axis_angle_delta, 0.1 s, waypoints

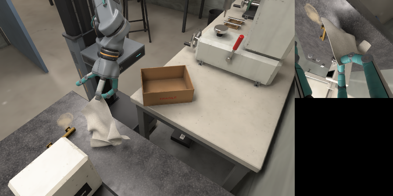R 449 -402 279, 5 -52 -85, 100 9 0, 71, tips 0 -115 124, 6 -3 131, -8 -4 130. Camera 866 -655 771, -43 53 -73, 80 60 -3

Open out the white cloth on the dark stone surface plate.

position: 0.0 0.0 8.0; rotation: 1.00 0.07 0.06 12.1; gripper: 7.0; thumb: 0.0 0.0 0.0; index: -1.4 -0.2 -0.9; middle: 1.3 0.0 -0.8
